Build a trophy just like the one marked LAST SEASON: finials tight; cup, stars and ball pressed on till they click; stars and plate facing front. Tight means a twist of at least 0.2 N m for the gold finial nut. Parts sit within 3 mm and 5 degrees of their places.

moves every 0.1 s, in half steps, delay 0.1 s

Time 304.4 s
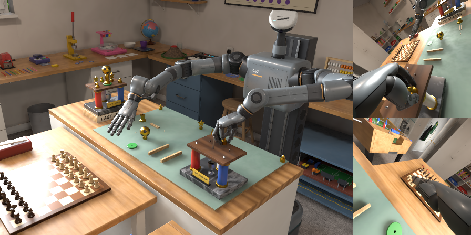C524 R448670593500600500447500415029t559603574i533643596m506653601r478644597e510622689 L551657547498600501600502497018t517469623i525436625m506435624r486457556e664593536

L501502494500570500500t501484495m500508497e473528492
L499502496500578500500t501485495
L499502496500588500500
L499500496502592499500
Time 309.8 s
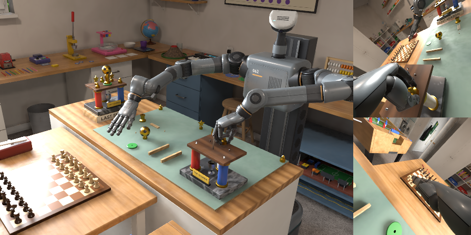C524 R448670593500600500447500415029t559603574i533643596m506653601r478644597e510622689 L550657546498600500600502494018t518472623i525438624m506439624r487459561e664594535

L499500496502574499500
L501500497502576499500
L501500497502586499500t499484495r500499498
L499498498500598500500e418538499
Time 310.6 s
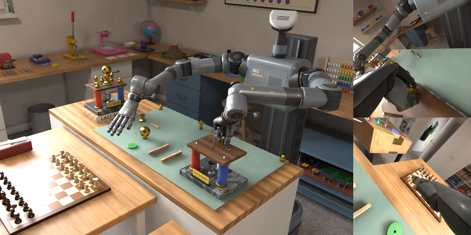C524 R448671593500600500447500415029t559603574i533643596m506653601r478644597e510622689 L551657546499600504508504400017t517472623i525438625m506439624r486458556e631605538

L497498499499566498500t500495499i500503499m500503499
Lt500501500i500499500m500499500
Lt500501500i500499500
Lt500502500i500499500m500499500
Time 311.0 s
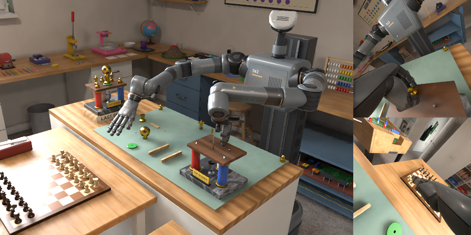C524 R448670593500600500447500415029t559603574i533643596m506653601r478644597e510622689 L551657546501600504469504405020t518473623i525436625m506437625r486458556e623606541

Lt500502500i500498500m500498500
Lt500504500i500497500m500496500
Lt500503500i500497500
Lt499500500i500497500r500500501
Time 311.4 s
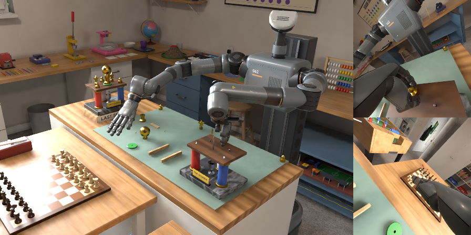C524 R448671593500600500447500415029t559603574i533643596m506653601r478644597e510622689 L550657546501600503469503405025t518475623i525433625m506435625r486458556e623606541

Lt499499500m500497499r500501505
Lr500502507
Lm500498500r500502507
Lt500501500r500501505
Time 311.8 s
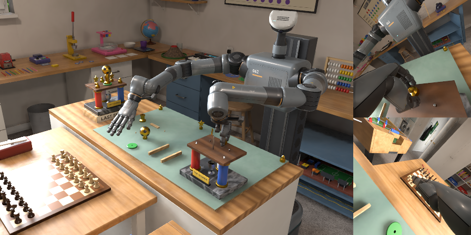C524 R448670593500600500447500415029t559603574i533643596m506653601r478644597e510622689 L550657546501600503469503405029t517476623i526431625m506431624r487459561e623606541

Lr500500503
Lr500500502
L500500500500496500500
L500500500500462500500e533492485
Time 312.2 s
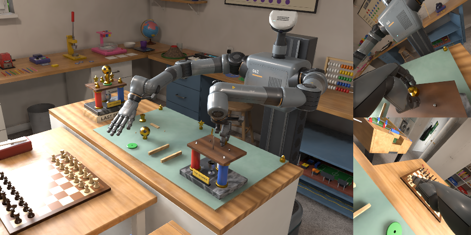C524 R448671593500600500447500415029t559603574i533643596m506653601r478644597e510622689 L550657546501600503469503405030t517477623i526430625m506430625r487460566e623606541

L502500499500422500500
L504498499500402500500e596482467
L504498499501396502500
L500498500501396502500
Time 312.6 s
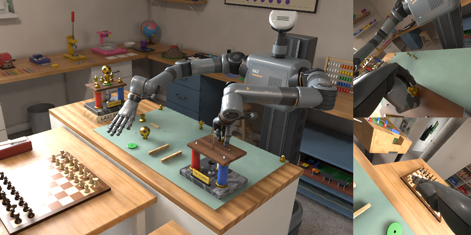C524 R448671593500600500447500415029t559603574i533643596m506653601r478644597e510622689 L550657546500600502527502404030t517477623i526430625m506430625r487460566e636604536

L500500500501398502500e597468494
L501500502501404502500
L501498502499412503500e562450510
L500500500499420503500
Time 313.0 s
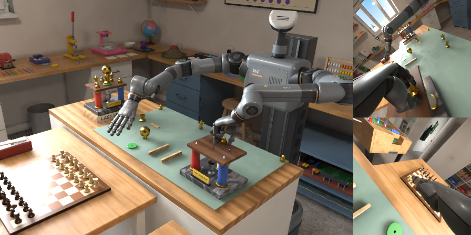C524 R448671593500600500447500415029t559603574i533643596m506653601r478644597e510622689 L550657546499600501589501455030t517477623i526430625m506430625r487460566e658594535

L501498502501426502500
L501500502501428502500
L499500503499426503500e513512498
L499500503499422503500e499540491
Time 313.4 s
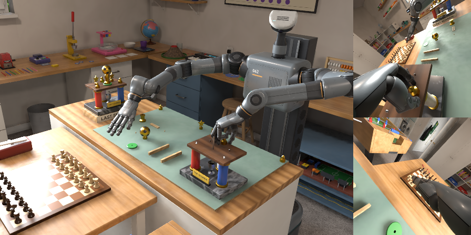C524 R448670593500600500447500415029t559603574i533643596m506653601r478644597e510622689 L550657546499600501600501502030t517477623i526430625m506430625r487460566e663590536

L498500501499414503500
L500500500498406501500
L498500501500400500500
L498500501500398500500
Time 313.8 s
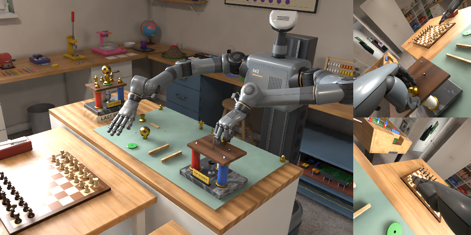C524 R448670593500600500447500415029t559603574i533643596m506653601r478644597e510622689 L550657546498600499576502565030t517477623i526430625m506430625r487460566e659596534

L500500500499398498500t500498501i500505500m500504500
L500500500499398498500t500496501i499506500m500505500e400504516
L501498502498408497500i499507500m500505500
L501498502498446497500t500499500i499507500m500505500
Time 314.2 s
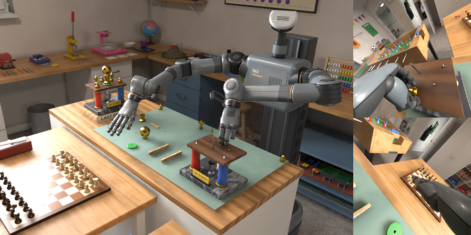C524 R448671593500600500447500415029t559603574i533643596m506653601r478644597e510622689 L550657546498600498510502599024t517475624i525435625m506434625r487460566e640599536

L500500500499482498500i499507500m500505500
Li500501499m500505500
L501500502501510497500t501493498i500505498m500501499
L499502503501548497500t501485497i499507498m500503498r500499498
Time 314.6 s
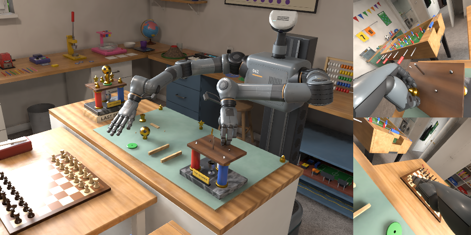C524 R448670593500600500447500415029t559603574i533643596m506653601r478644597e510622689 L550657546500600498497502600020t517475624i525438625m506439625r487460566e633599538

L501500502500584500500t501481495i499511497m500506497r500500497e579492481
L503500501501600502500t501484496i499510497m500506497r500500497
L503500498500602500500t502483495i499511496m500507497r500500497e599490490
L502500499500602500500t502482495i499512496r500500497
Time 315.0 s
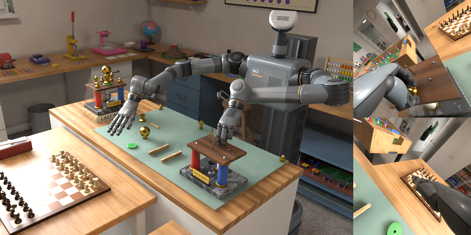C524 R448670593500600500447500415029t559603574i533643596m506653601r478644597e510622689 L550657546499600498562502578018t517473624i525439625m506438624r487460563e651598534

L502500499500600500500t502481495m500507497r500500497
L503500498501594502500r500500497
L502500496501588502500e532476508
L502500496501582502500r500499497
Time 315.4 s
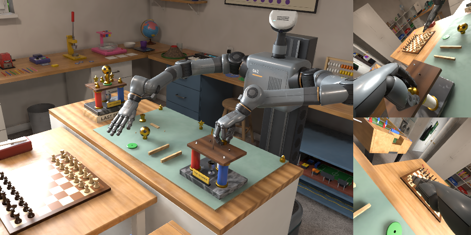C524 R448670593500600500447500415029t559603574i533643596m506653601r478644597e510622689 L550657546498600500599502517018t517473624i525439625m506438624r487460559e663595535

L501500494500576500500
L501500494502574499500e480494499
L499500496502576499500t501481495r500499499
L499500496500578500500
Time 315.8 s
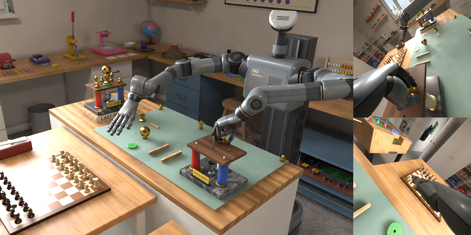C524 R448670593500600500447500415029t559603574i533643596m506653601r478644597e510622689 L550657546498600501594502467018t518472624i525438626m506438624r487459557e662593535

L499500496500586500500
L498500497502596499500e422534499
L498500497502600499500
L498500497502602499500t500482494i499514495m500508497r500499500
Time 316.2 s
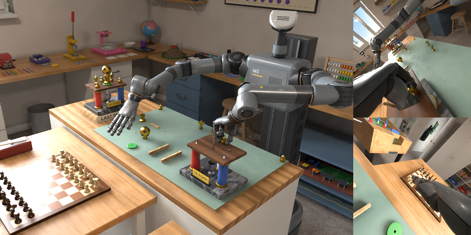C524 R448670593500600500447500415029t559603574i533643596m506653601r478644597e510622689 L551657546499600502552503415017t518472624i525438626m506438624r487458557e650600534

L499500498502604499500e394520525
L499500498499604498500
L497500499499582498500t500490498i499508498m500505498
L497500499501542497500t501499500i500501500m500501500
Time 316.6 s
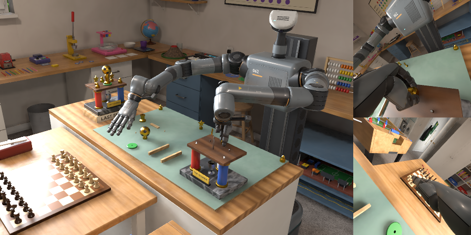C524 R448670593500600500447500415029t559603574i533643596m506653601r478644597e510622689 L551657546500600503479503402018t517472623i525438625m506438625r486457557e628605539

Lt501501500i500499500m500499500
Lt500501500i500498500m500498500r500501500
Lt500502500i500498500m500498500
Lt500502500i500498500m500498500
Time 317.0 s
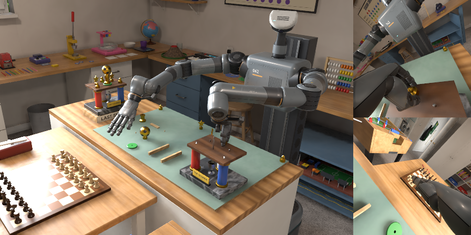C524 R448670593500600500447500415029t559603574i533643596m506653601r478644597e510622689 L550657546501600504469504405022t518474624i525435626m506436625r486457557e623606541

Lt500505500i501492499m500494500r500501503
Lt499503500i501494499r500501505
Lt499501500i500497499r500501505
Lm500499500r500501506
